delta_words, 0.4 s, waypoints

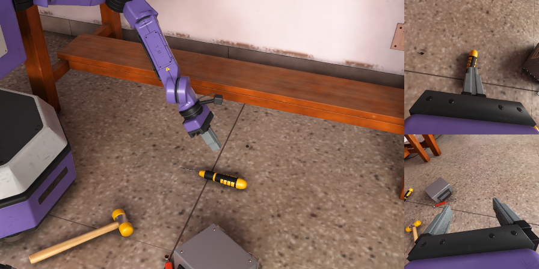R -285 732 423, 82 57 2, 1 1 -100, 94. L 46 888 1059, 52 83 -19, -32 -2 -95, 0. Camera 1029, 0 62 78, 100 -1 0

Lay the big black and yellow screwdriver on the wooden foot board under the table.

R right 0 L right 0 open 40
